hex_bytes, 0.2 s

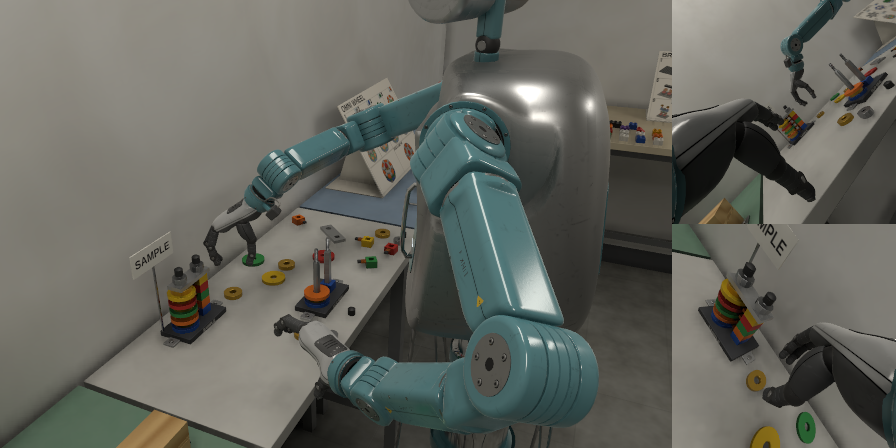R -219 618 1105, 0 100 0, -100 0 8, 53, tips 15 13 124, 21 81 126, 4 81 125. L -57 628 782, -41 77 49, 49 64 -59, 96, tips 15 12 123, 21 -106 124, 4 -106 125. Base. Camera 710, 0 44 90, 100 0 0

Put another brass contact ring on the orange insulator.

7F584793B80080080072D800800800800800800800800800800800800800800800000800800800800800800800800800800800800
